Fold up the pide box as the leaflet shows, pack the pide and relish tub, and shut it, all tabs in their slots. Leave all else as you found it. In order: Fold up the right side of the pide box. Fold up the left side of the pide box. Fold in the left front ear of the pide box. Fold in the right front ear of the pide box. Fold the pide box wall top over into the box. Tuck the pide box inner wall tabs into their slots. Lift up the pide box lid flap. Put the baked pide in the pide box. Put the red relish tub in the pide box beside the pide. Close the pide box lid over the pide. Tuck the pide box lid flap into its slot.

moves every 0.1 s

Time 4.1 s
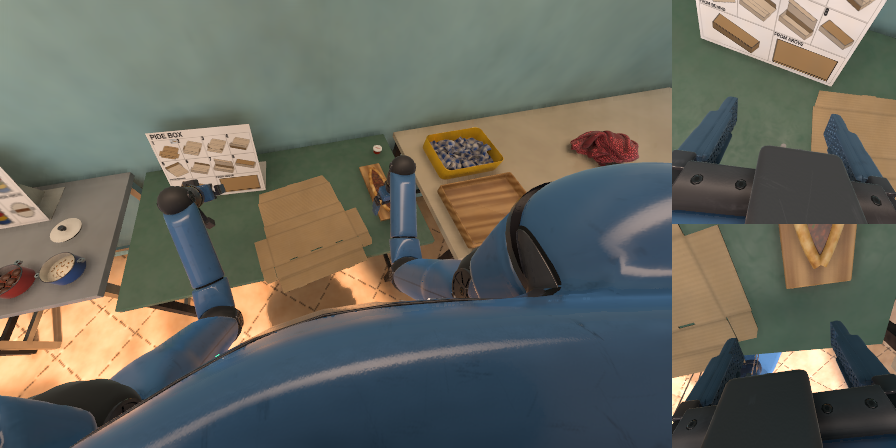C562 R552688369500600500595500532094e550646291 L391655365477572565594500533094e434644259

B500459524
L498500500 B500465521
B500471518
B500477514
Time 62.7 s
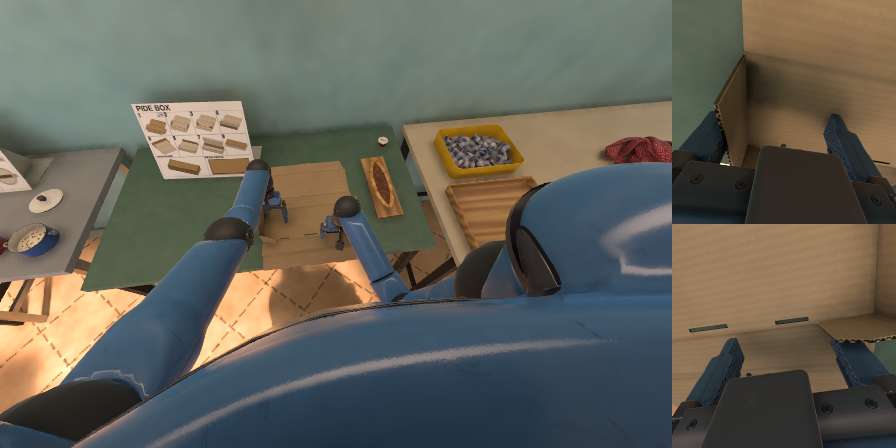C562 R501694345486598511598513514094e547651269 L438697359501595470599503512094e442613303

R498503507497499497500
R499503507497500497500
R499503507497500497500
R499503507497499497500
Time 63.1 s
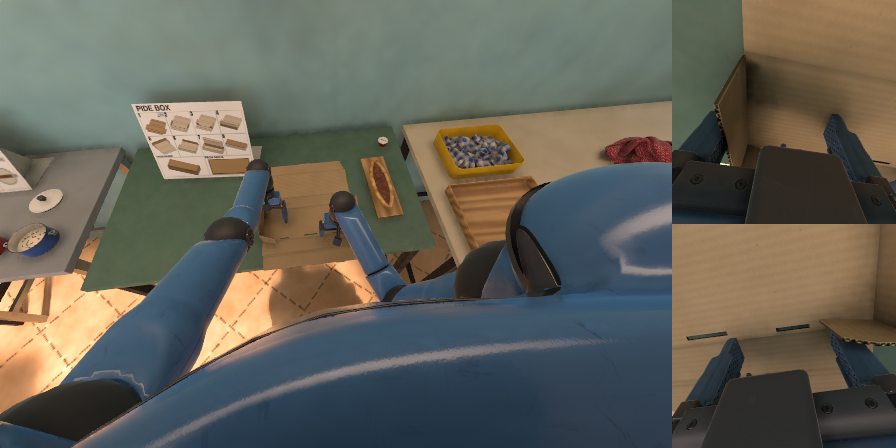C562 R501695347490599507599509514094e544650274 L438697359501595470599503512094e442613303

R500503507498499497500
R500503507498500497500
R500503507497500497500
R501502507497500497500
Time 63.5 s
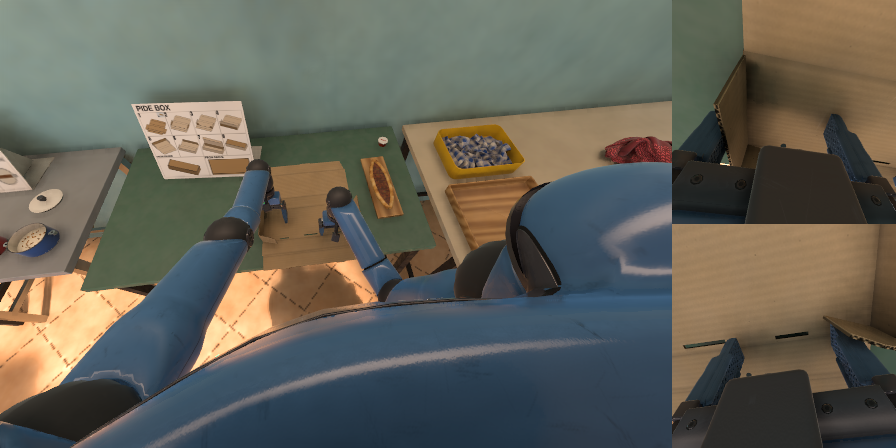C562 R501696349495600503599505514094e542649278 L438697359501595470599503512094e442613303

R502502507498500497500
R502503507498500497500
R502503507497500497500
R503502507497500497500
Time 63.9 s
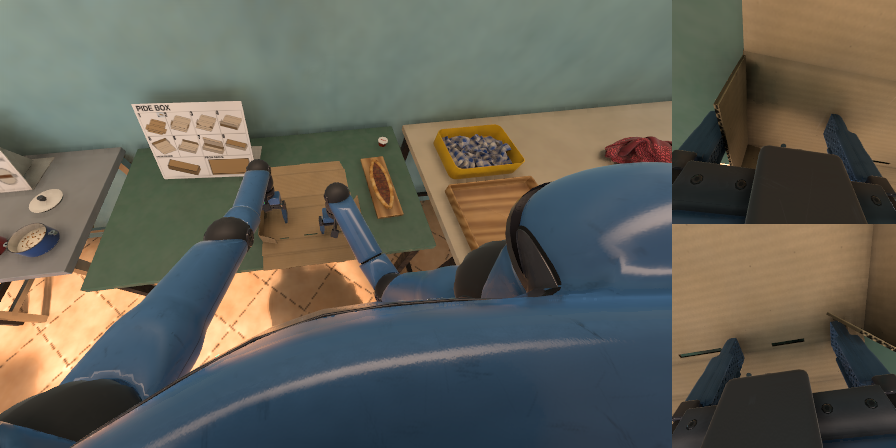C562 R502696351500600500599500514094e540649282 L438697359501595470599503512094e442613303

R503502507
R503502507
R503502507
R503501507
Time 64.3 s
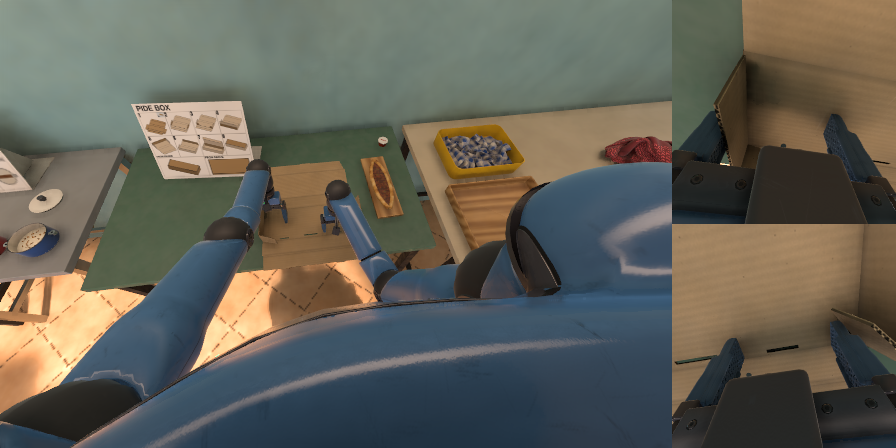C562 R504696353500600499599500513094e539648284 L438697359501595470599503512094e442613303

R504501506
R504501505
R503501504
hold
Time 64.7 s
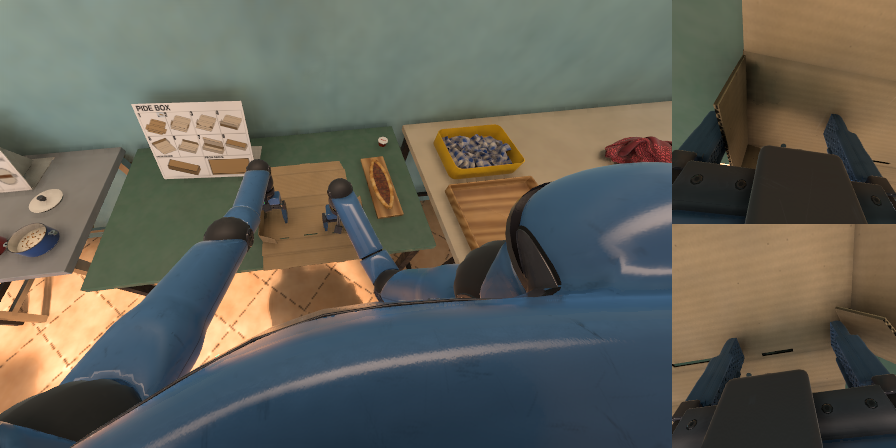C562 R505696354500600499599500514094e540648284 L438697359501595470599503512094e442613303

hold
hold
R492501496
R484501490
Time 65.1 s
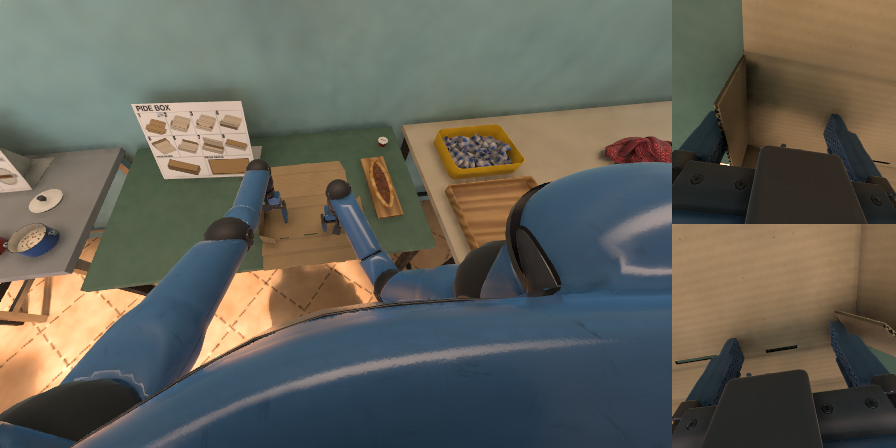C562 R503696352500600499599500514094e539648284 L438697359501595470599503512094e442613303

R480502486
R478501484
R477499486502499500500
R480497489504498500493
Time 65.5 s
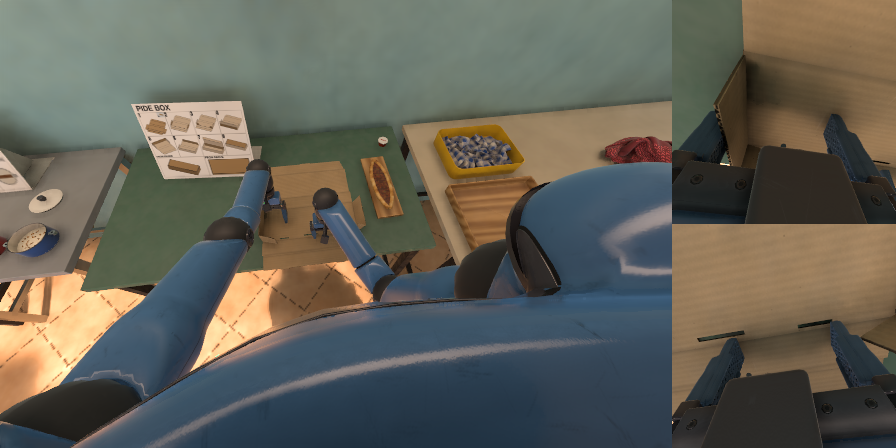C562 R493695345501600502599499515094e538649280 L438697359501595470599503512094e442613303

R487497490504494499500
R493497491504488497486
R495497492505486496500
R495496491505485495492
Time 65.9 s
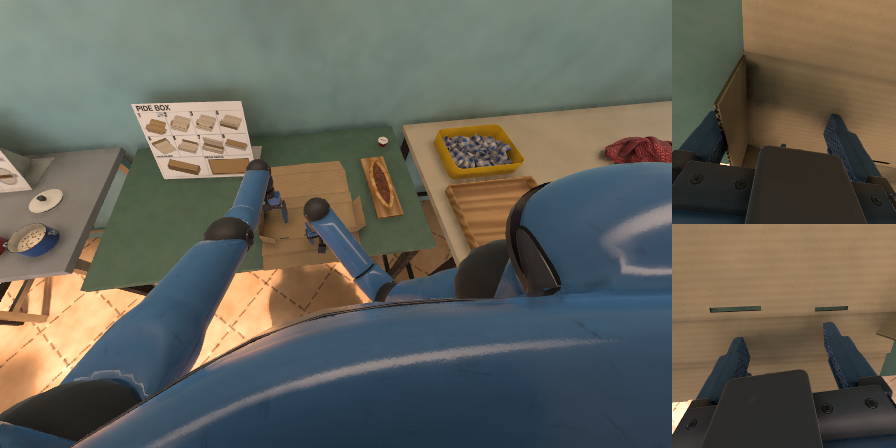C562 R490693340504599511595492531073e539649276 L438697359501595470599503512094e442613303

R494496491505485495500
R494496491505485495493
R495497491505485495500
R495498491505486496493
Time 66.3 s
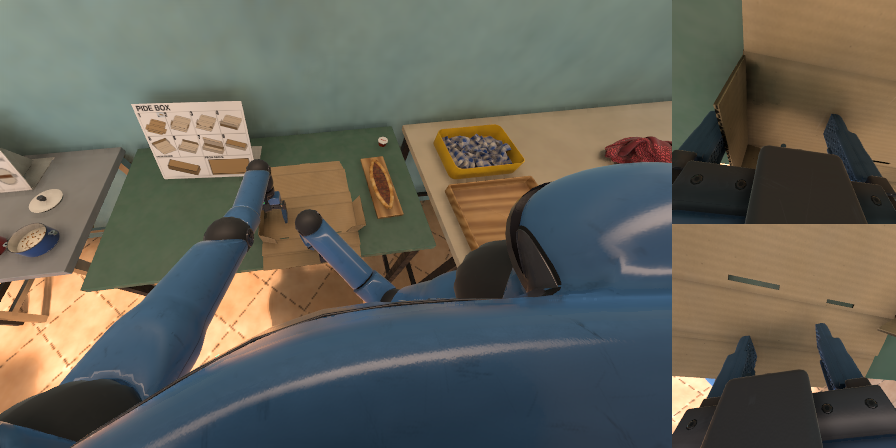C562 R488691335508597521584482551059e541650272 L438697359501595470599503512094e442613303

R495500490505486496500
R495501490505485495492
R494501491505485495500
R494501491504486495493
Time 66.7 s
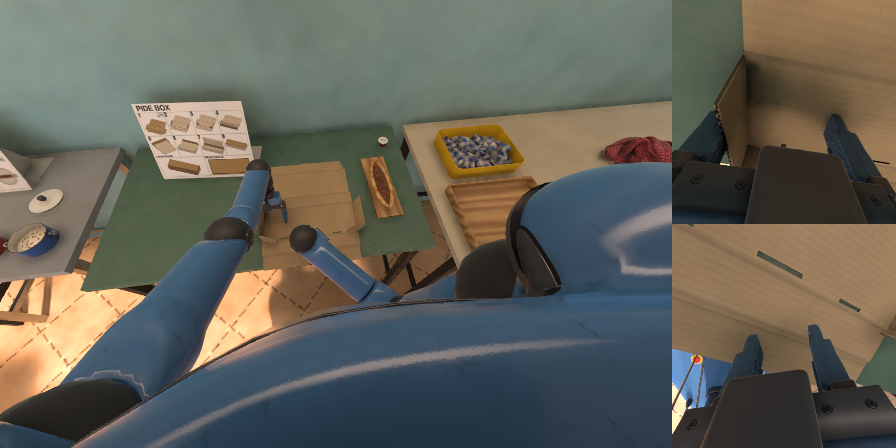C562 R486690330509595531568471567044e544651268 L438697359501595470599503512094e442613303

R495503491505486495500
R495504491505485496493
R495505491505485496500
R495506491505485495493
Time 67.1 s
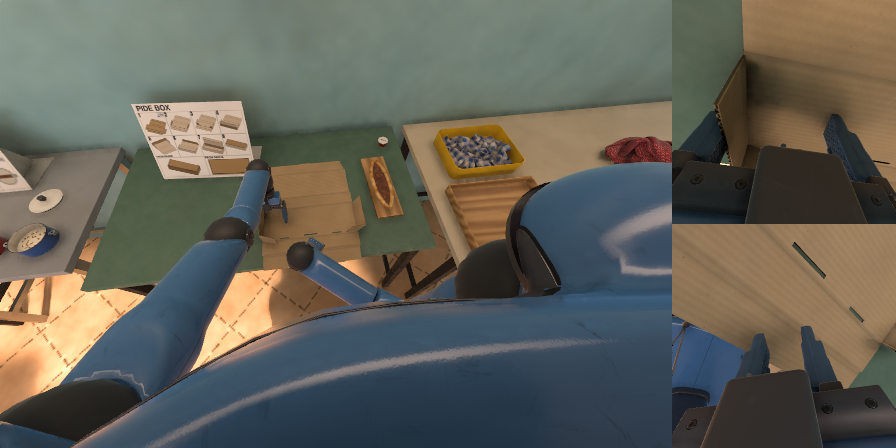C562 R484692324508591541549461578030e548651264 L438697359501595470599503512094e442613303

R494506490505486495500
R493507490505486496493
R493507490505485496500
R494507491504485495492
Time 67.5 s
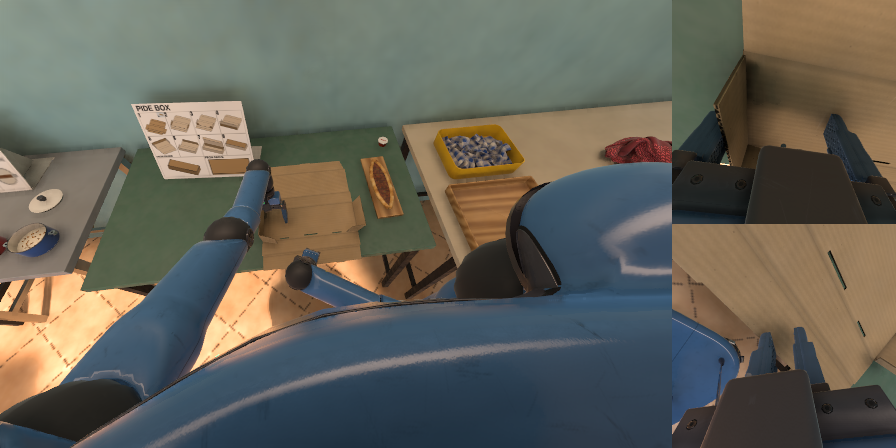C562 R481694319504587550527451583016e553651262 L438697359501595470599503512094e442613303

R494508491505485495500
R492509491505485496494
R493510490505486496500
R493511489505486495494
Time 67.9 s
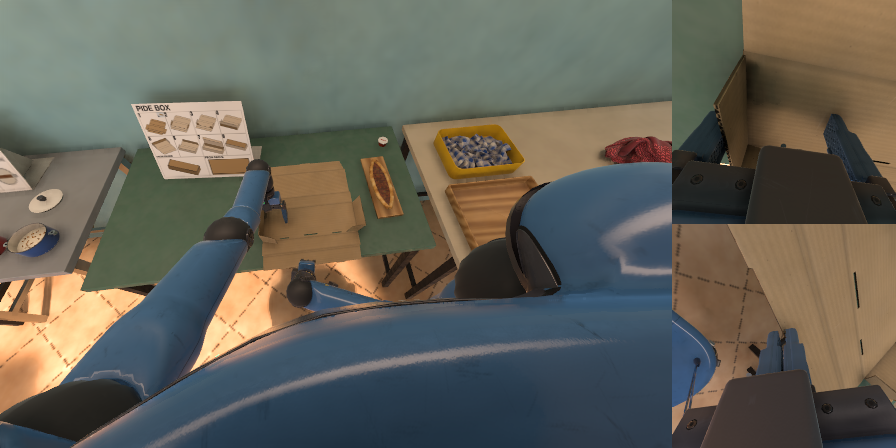C562 R478698314498582557505443582000e556651262 L438697359501595470599503512094e442613303

R493511489505485495500
R495509492504487496500
R497505497
hold
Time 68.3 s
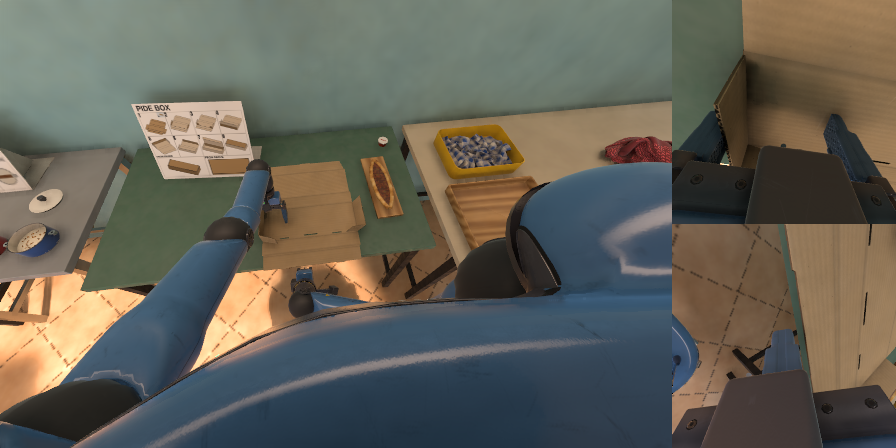C562 R476700310493579561490439578000e559650262 L438697359501595470599503512094e442613303

hold
hold
R499505509500499500500
R498507515
R498505514
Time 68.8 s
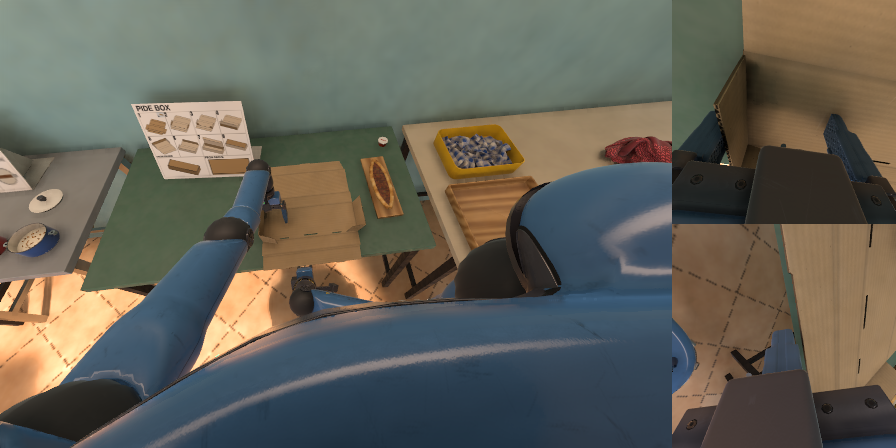C562 R476702313492579561490439578000e558651262 L438697359501595470599503512094e442613303

R498502510
R499498507
R499493504
R499488505
